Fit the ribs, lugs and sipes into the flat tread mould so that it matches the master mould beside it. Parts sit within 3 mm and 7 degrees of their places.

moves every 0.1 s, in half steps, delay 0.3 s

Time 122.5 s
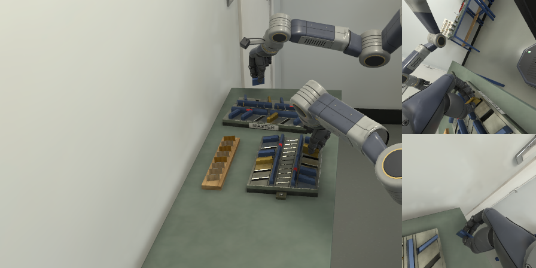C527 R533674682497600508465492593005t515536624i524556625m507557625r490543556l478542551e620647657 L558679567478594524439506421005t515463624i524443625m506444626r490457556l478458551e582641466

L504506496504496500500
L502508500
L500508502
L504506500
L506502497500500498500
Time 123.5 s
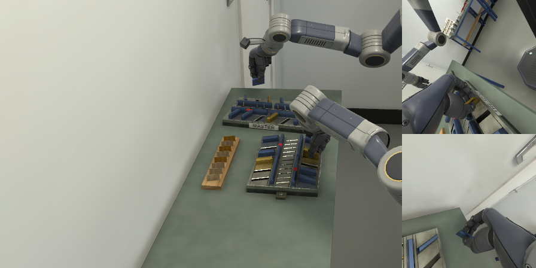C527 R533674682497600508465492593005t515536624i524556625m507557625r490543556l478542551e620647657 L558682567483596522441508419005t515463624i524443625m506444626r490457556l478458551e582641468

hold
hold
R501498486500492500500 L502500500
R499498470500482500500 L502502500t500492498i500504499m499505498
R500498456500472498500 Lt500497499i500501499m500502499
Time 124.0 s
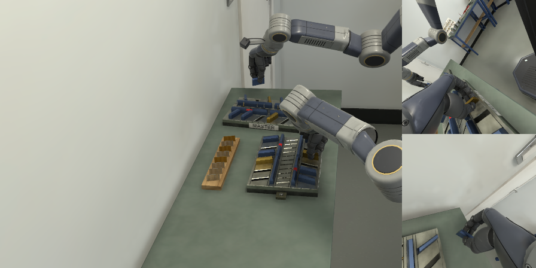C527 R533674682497600508465492593005t515536624i524556625m507557625r490543556l478542551e620647657 L558683567489598518442509419005t515464624i524443625m506444626r490457556l478458551e579641470

R498498444502466498500 Lt500501500i500499500m500499500
R496498440502464498500 Lt500502500i499498500m500498500
R496498438500464498500e512506501 Lt500504500i500497500m500497500
R498496438500462498500e510504503 Lt500505500i500496500m500497500
R498496438500462500500e510506499 L500498498i500497500
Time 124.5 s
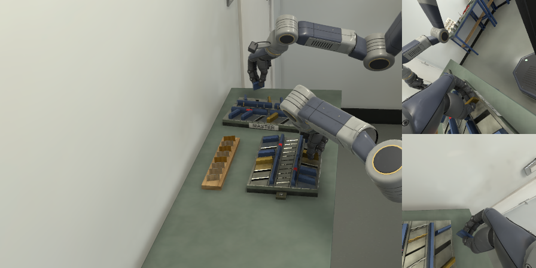C527 R532674670497600507442492581005t515536624i524556625m507557625r490543556l478542551e623651656 L558683567489598518442509419007t515464624i524442626m506442626r490457556l478458551e579641470

R496498438500464500500e508506497 L502478498t501505501
R496498438502462498500e504502498 L501458494500498500500m500498500
R498496438502462498500e502500500 L493450475498494498500t501500500m500499499r500500503l500501501
R498496438500464500500 L483454451496488496500t500499500r500501504l501502505
R498498438500464500500 L472466426493480495500r500502507l500502504e520474456
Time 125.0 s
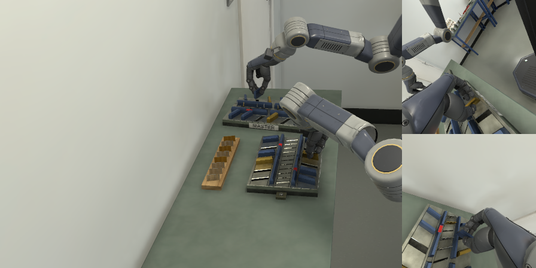C527 R530674653496600507417493555005t515536624i524556625m507557625r490543556l478542551e626652656 L558679567489598518442508419016t515470624i524438625m506439626r490457556l478458551e578639469

R495498436502462500500 L467480409491476493500r500501504l501501506
R496498438502462500500 L466486403491476493500r500500503
R498496440500462500500 L464486403491476493500r500500502l501500504
R498496440500462500500e490490505 L464486403489476491500r500500502l500500502e530474463
R496498440502464500500e487488507 L464488405489476491500e525472467
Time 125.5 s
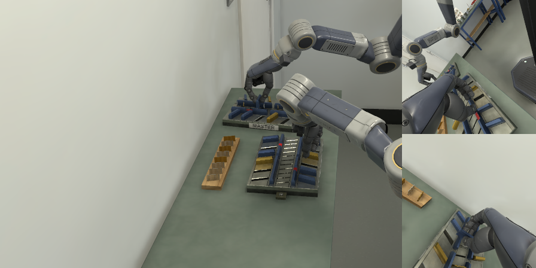C527 R529673636494600507403493523005t515536624i524556625m507557625r490543556l478542551e626652655 L550671546491599510458506409015t515469624i524438625m506438625r490458563l479461557e585633458

R496498440502464500500 L467488413493476491500r500501501e523476473
R498498440500462500500 L472490422493480493500r500501501
R498498440500462500500 L480492442493486495500
R498498440502464500500 L488494463496490496500r500501501
R498496440502464502500 L494496482
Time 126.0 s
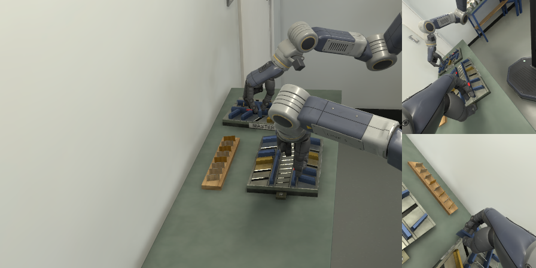C527 R528673619492600506401493487005t515536624i524556625m507557625r490543556l478542551e622650656 L541668521498600502480501402015t515469624i524438625m506438625r490459565l478461559e593628449

R498498442500462502500 L500498496
R496498442500462502500 L502498502500500500500
R496496440500464500500e466480499
R498496440500464500500e463478496
R498498442502462502500e467480491
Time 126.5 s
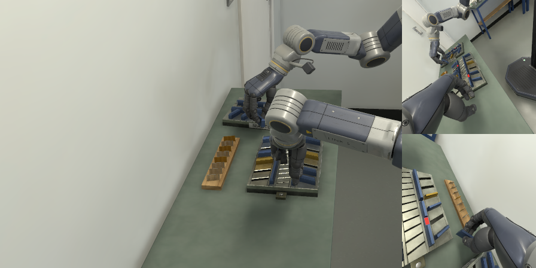C527 R526673602490599505412493453005t515536624i524556625m507557625r490543556l478542551e616646655 L539667516500600500484500401015t515469624i524438625m506438625r490460566l479461559e594627448

R498498440500462502500
R498498440500462502500
R498496442500464502500
R498496442500464502500
R496496440500462502500
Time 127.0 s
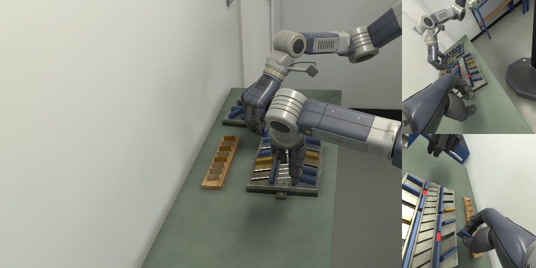C527 R525673585488599502434494425005t515536624i524556625m507557625r490543556l478542551e606641652 L539667516500600500484500401015t515469624i524438625m506438625r490460566l479461559e594627448

R498498440500462502500
R498498442500464502500
R498496442500464502500
R498496442500462502500
R498498442500462502500e463476452
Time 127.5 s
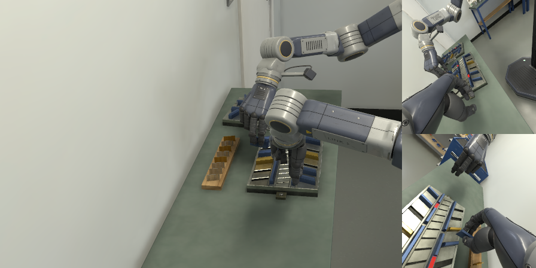C527 R524673568487599499464494407005t515536624i524556625m507557625r490543556l478542551e596636643 L539667516500600500484500401015t515469624i524438625m506438625r490460566l479461559e594627448

R498498442500464504500e462474448
R496498444498464504500e468476443
R499508452498468502500
R500520462500476502500
R502530480500486502500t500511497m499493497
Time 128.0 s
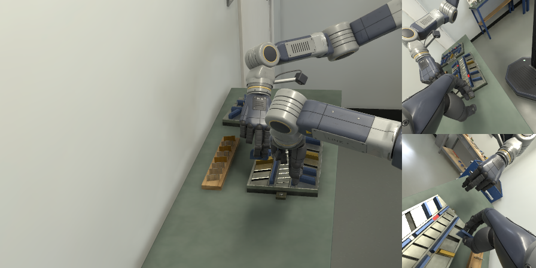C527 R522672552486599494499494400005t515536624i524556625m507557625r490543556l478542551e586630630 L539667516500600500484500401015t515469624i524438625m506438625r490460566l479461559e594627448

R501530494
R502518502
hold
R504498502
hold
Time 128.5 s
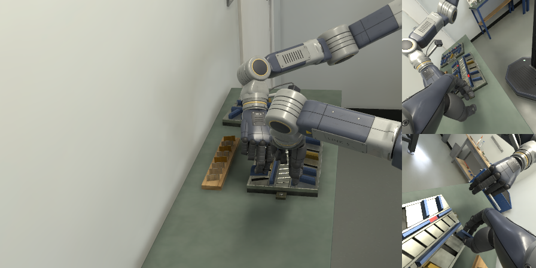C527 R522679546486599492511494401005t514536624i524556625m506556625r490543556l478542551e584630622 L539667516500600500484500401015t515469624i524438625m506438625r490460566l479461559e594627448

hold
R502498502
hold
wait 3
R504498504
R505496506 L504498504
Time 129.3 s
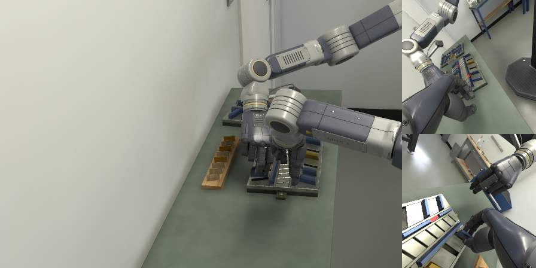C527 R522679546486599492511494401005t514536624i524556625m506556625r490543556l478542551e584631622 L539667516500600500484500401015t515469624i524438625m506438625r490460566l479461559e594627448

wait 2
L502498502
hold
R502500500
R502502500500502500500
R502504500
R502506498
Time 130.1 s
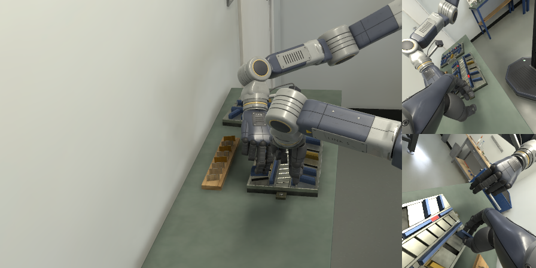C527 R522679546486599492511494401005t514536624i524556625m506556625r490543556l478542551e585631622 L539667516500600500484500401015t515469624i524438625m506438625r490460566l479461559e594627448

R504506500
R508504501
R506502503502500496500
R500504504503500488500
R496506502502500482500
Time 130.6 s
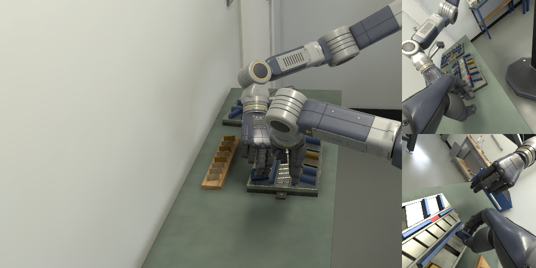C527 R522681546486599492510494401005t514536624i524556625m506556625r490543556l478542551e585632622 L539667516500600500484500401015t515469624i524438625m506438625r490460566l479461559e594627448

R496508500502500482500
R498504500501500488500
hold
hold
R502498504500500500500
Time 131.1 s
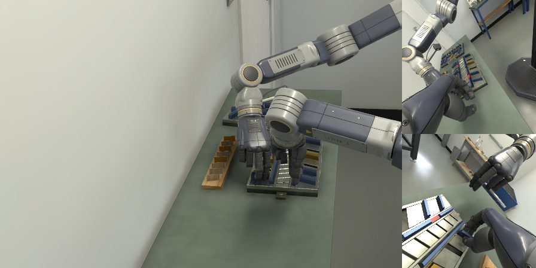C527 R521683546499600494509494401005t514536625i524556625m506556625r490543556l478542551e582627613 L539667516500600500484500401015t515469624i524438625m506438625r490460566l479461559e594627448

hold
hold
R504498502
hold
hold
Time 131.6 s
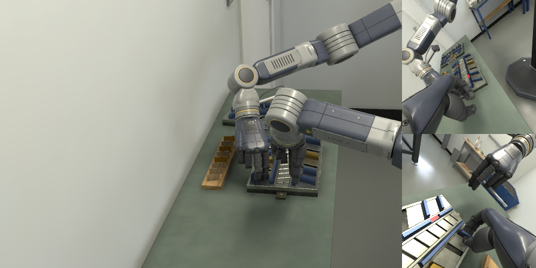C527 R521683546500600494509494401005t514536625i524556625m506556625r490543556l478542551e582627613 L539667516500600500484500401015t515469624i524438625m506438625r490460566l479461559e594627448

Lt500501500i500498500
Lt499510502i499487503m499506496
Lt500525502i498472502m499518476
Lt500536500i495464499m500519459
Lt501533497i495470496m501509461
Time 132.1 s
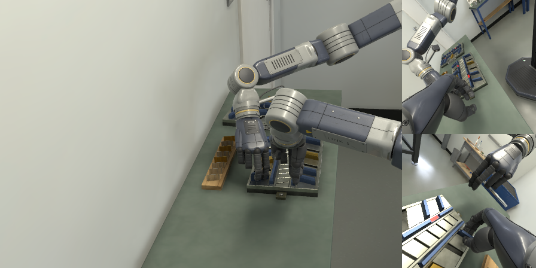C527 R521683546500600494509494401005t514536625i524556625m506556625r490543556l478542551e582627613 L539667516500600500484500401017t515469625i523437626m506438625r490460566l479461559e594627448

Li494484496m501502477
hold
Lt500503499m500500495
hold
hold
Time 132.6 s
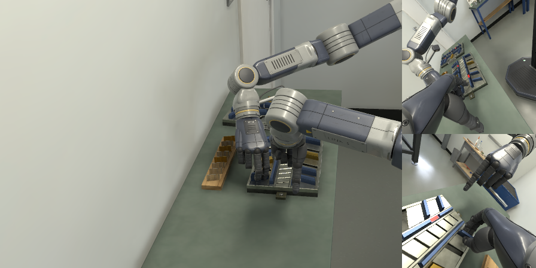C527 R521683546500600494509494401005t514536625i524556625m506556625r490543556l478542551e582627613 L539667516500600500484500401068t515510624i517396624m506457579r490460566l479461559e594627448

R502500502
R502502502t500506498i499498499m500497498
Rt499500500i500499500m500499500
Rt500498500i500502500m500501500
Rt500497500i500503500m500503500
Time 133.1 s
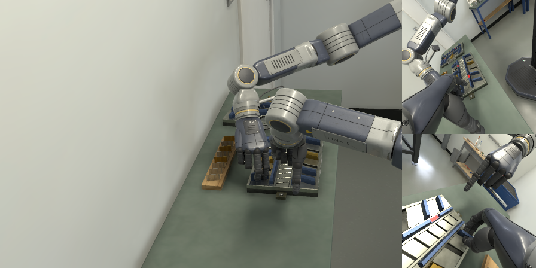C527 R521683546500600494509494401005t514536625i524556625m506556625r490543556l478542551e582627613 L539667516500600500484500401071t515512623i515395624m506457575r490460566l479461559e594627448

Rt500496500i500504500m500504500
Rt500495500i500503500
Ri500501500m500502500
Rt499495501
R504490504t499495501
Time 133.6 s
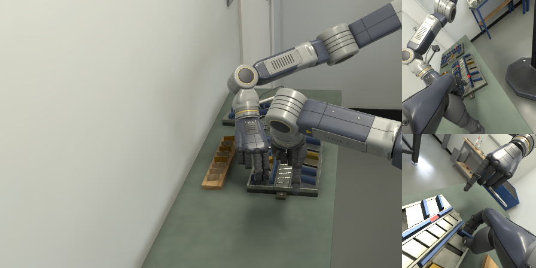C527 R521683546500600494509494401011t515534624i524561625m506561626r490543556l478542551e582627612 L539667516500600500484500401071t515512623i515395624m506457575r490460566l479461559e594627448

R504470504t499494501
R505452514500502500500t500499500r500499502l500499502
R512448535500506500500t501502500i500501500r500497504l501498503e501494552
R520460560500510500500r500498507l501498506
R527478584500512500500l500499503
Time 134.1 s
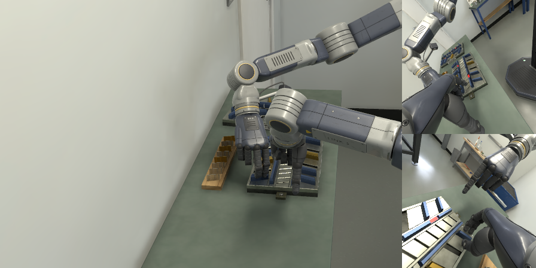C527 R521678547500600494509494401018t514528625i524561625m506562625r490543557l478542551e582626616 L539667516500600500484500401071t515512623i515395624m506457575r490460566l479461559e594627448

R528488596502514500500r500500504 L499498512t500487501i500508501
R528490600502514498500r500500502l500500502e538518581 L493502531500498502500t500484501i500511501
R528492598502514498500r500500502e540514574 L483506552502496502500t500486501i500512501
R526492598502514498500r500500502e545514566 L473508573502494504500t500488500i500513500e453500529
R526490598502514500500l501500502e546512560 L469508588503494506500t499487500i499513500e444500538
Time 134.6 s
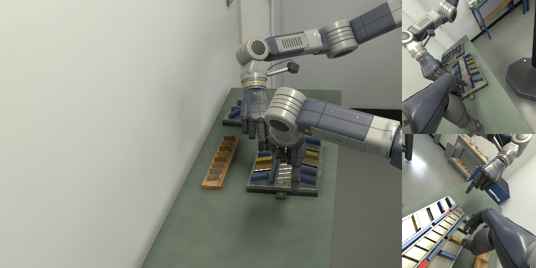C527 R527671569499600496497496400015t515531625i524562625m506562625r490541564l478540556e589631639 L538667519500600500485500401056t515501624i515403625m506457575r490460566l479461559e592627449

R528492600502514500500 L469508594503494506500t500487500i500512500e442502546
R528492600504514498500 L467508594503494506500t500489500i500512500e443504550
R528490598504514498500l500499501 L467508594503494506500t500491500i500512500e445502554
R528490598502514500500 L467510592505494506500t500492500i500512500e448502558
R528492598502514500500 L467510592505492506500t500491500i500512500
